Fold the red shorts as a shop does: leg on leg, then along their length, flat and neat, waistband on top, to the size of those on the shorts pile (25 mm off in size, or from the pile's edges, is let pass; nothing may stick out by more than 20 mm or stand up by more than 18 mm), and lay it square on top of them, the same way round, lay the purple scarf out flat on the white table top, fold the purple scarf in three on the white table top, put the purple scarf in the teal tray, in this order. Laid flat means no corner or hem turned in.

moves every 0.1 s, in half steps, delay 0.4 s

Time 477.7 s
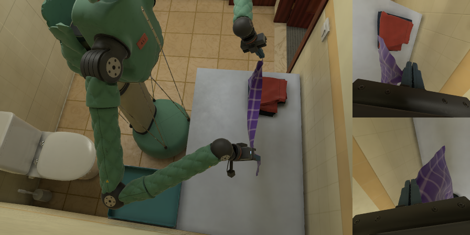C566 R556788321575566497434574513002e398786285 L574787449552584484584446491002e549750583

hold
hold
hold
hold
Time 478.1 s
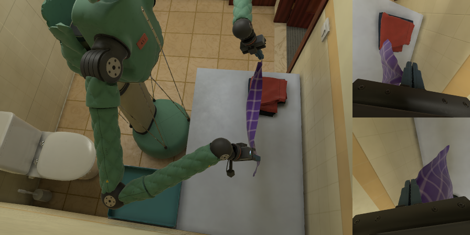C566 R556788320575566496435575513002e398786285 L574789449552584484584447491002e548751583

hold
hold
hold
hold
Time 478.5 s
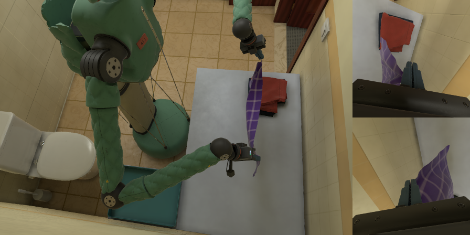C566 R556788320575566496435575513002e398786285 L574789449552584484584447491002e548751583

hold
hold
hold
hold
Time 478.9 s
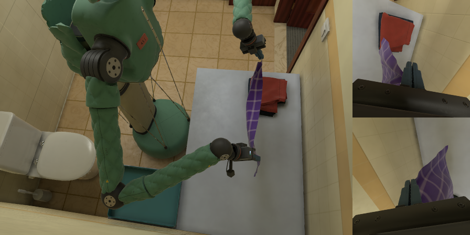C566 R556788320575566496435575513002e398786285 L574789449552584484584447491002e548751583

hold
hold
hold
hold
